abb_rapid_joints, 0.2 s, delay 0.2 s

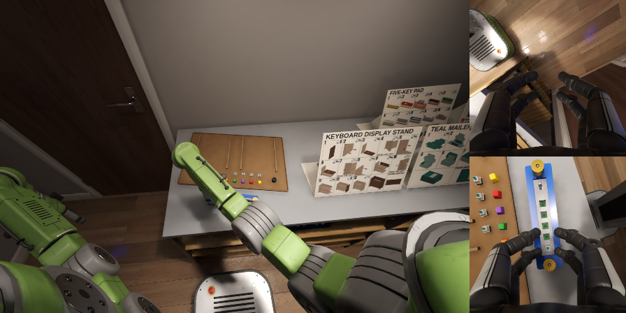R joints -38 11 54 32 98 157 -16, 449 22 78, -12 -39 -91, -95 31 0, 20, tips 18 -18 147, 18 18 146, -18 19 147, -18 -18 146. L joints 50 -10 76 45 122 145 -50, 363 535 139, 0 0 -100, 54 84 0, 31, tips 18 23 147, 18 -23 147, -18 -24 146, -18 23 146. Torso joints 727. Base. Head -6 52. Camera 108 -5 766, 61 -6 -79, -10 -100 0
T_ROB_R: MoveAbsJ [-38.4,11.1,53.6,32.0,97.6,157.0,-15.9], vmax, fine, tool0;
T_ROB_R: g_MoveTo 19.6;
T_ROB_R: Set_thumb [18.4,-17.9,146.7];
T_ROB_R: Set_index [18.4,17.7,146.2];
T_ROB_R: Set_middle [-18.4,18.5,146.5];
T_ROB_R: Set_ring [-18.4,-18.1,146.3];
T_ROB_L: MoveAbsJ [50.0,-9.7,76.3,45.0,122.2,145.0,-50.3], vmax, fine, tool0;
T_ROB_L: g_MoveTo 30.8;
T_ROB_L: Set_thumb [18.4,23.4,146.7];
T_ROB_L: Set_index [18.4,-23.4,147.0];
T_ROB_L: Set_middle [-18.4,-23.6,146.4];
T_ROB_L: Set_ring [-18.4,23.0,146.2];
Set_torso [726.5];
Set_base [0.0,0.0,0.0];
Set_head [-5.5,52.1];

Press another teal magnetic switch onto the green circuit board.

T_ROB_R: MoveAbsJ [-32.9,7.1,53.2,41.0,110.3,146.4,-15.0], vmax, fine, tool0;
T_ROB_R: g_MoveTo 19.8;
T_ROB_R: Set_thumb [18.4,-18.0,146.7];
T_ROB_R: Set_index [18.4,18.0,146.2];
T_ROB_R: Set_middle [-18.4,18.4,146.6];
T_ROB_R: Set_ring [-18.4,-18.6,146.4];
T_ROB_L: MoveAbsJ [50.0,-9.9,76.3,45.1,122.2,145.0,-50.2], vmax, fine, tool0;
T_ROB_L: g_MoveTo 30.9;
T_ROB_L: Set_thumb [19.1,23.4,146.6];
T_ROB_L: Set_index [18.4,-23.3,147.0];
T_ROB_L: Set_middle [-18.4,-23.7,146.3];
T_ROB_L: Set_ring [-18.4,23.3,146.3];
Set_head [-5.6,52.0];
